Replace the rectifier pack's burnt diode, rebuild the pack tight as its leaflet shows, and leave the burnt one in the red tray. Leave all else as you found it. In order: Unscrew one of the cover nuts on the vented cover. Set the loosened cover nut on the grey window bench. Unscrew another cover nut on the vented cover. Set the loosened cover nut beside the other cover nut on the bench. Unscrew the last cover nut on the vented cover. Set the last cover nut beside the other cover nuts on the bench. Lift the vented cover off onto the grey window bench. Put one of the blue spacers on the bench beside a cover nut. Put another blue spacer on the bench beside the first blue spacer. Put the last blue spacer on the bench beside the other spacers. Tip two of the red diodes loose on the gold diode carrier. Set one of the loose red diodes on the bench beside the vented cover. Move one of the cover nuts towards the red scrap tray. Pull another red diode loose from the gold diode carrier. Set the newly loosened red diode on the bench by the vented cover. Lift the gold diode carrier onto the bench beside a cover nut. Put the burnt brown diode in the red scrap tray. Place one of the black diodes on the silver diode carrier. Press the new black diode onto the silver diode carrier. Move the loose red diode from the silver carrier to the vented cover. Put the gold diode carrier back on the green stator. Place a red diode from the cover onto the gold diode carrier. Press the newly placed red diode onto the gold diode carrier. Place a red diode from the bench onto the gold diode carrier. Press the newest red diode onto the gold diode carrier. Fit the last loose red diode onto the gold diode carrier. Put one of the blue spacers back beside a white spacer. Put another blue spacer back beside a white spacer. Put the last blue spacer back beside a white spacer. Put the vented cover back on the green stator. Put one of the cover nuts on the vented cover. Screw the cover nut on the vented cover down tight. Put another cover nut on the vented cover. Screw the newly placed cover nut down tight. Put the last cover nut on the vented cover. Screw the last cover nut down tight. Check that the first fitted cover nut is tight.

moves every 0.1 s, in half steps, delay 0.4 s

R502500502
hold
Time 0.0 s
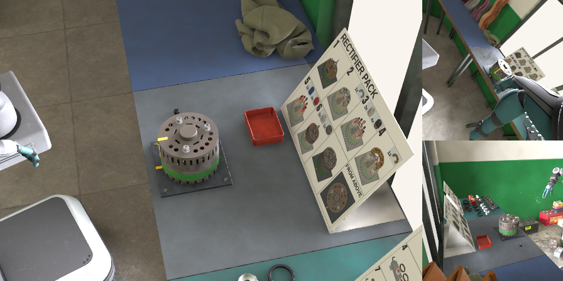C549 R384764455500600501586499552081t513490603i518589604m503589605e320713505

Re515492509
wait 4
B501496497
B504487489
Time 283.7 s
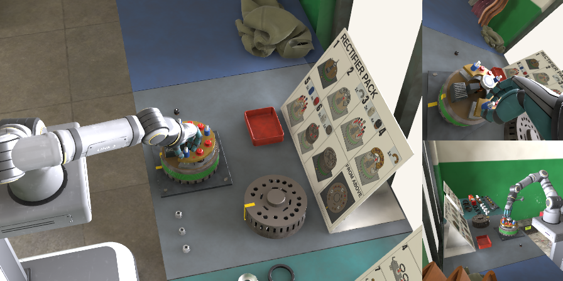C549 R476790488499600501569499573021t513523604i520556605m505556605e392727432

Rt500502499i499499499m500499499
Rt501507498i499498499m500498498
Rt501511496i499496498m500497497
Rt501508498i499497499m500497499
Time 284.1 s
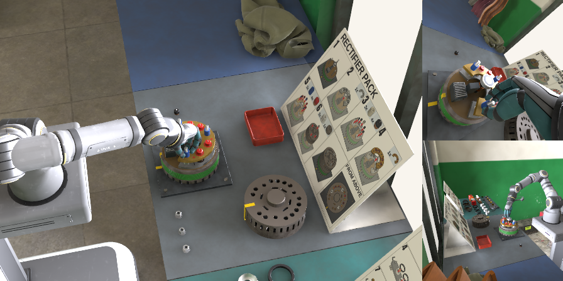C549 R476791488499600501569499573010t513527605i520550606m505549606e392727432

Rt501508498i499496499
hold
hold
hold
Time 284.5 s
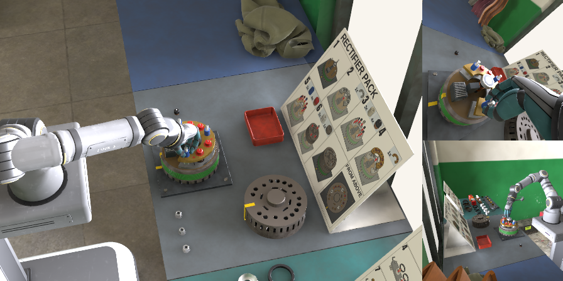C549 R476791488499600501569499573008t513529604i520550605m505549604e392727432

R502496500
R502494500
R502490500
R500486500
R500482502
R500480502
R502478500
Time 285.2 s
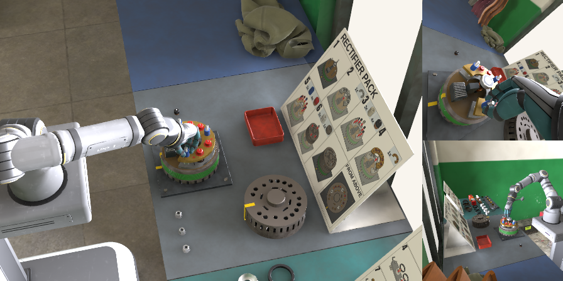C549 R476790488499600501569499573008t513529604i520550605m505549605e392727432

R502476500
R502474500t500508497
R502476502
R500478502
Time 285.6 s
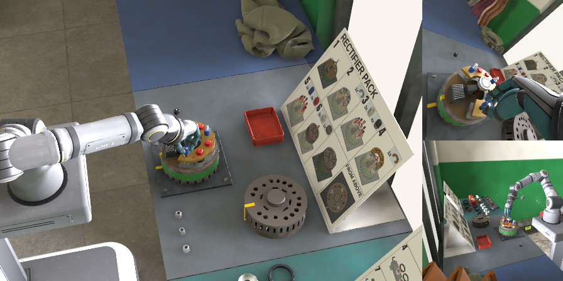C549 R476787488499600501569499573008t513529604i520550605m505549605e391726432

R500482500
R500488498
R502494500i500495498m500496498
Rt501508497
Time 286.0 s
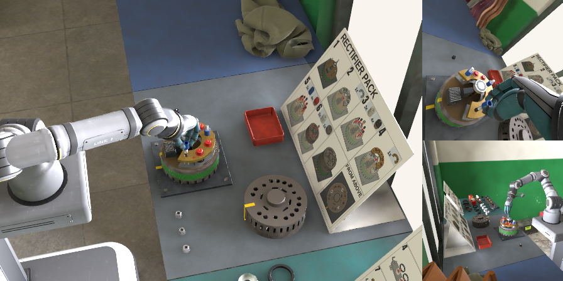C549 R476783488500600501569499573008t513529604i520550605m505549605e390726432

hold
Rt501509498
R502500498
R506500483
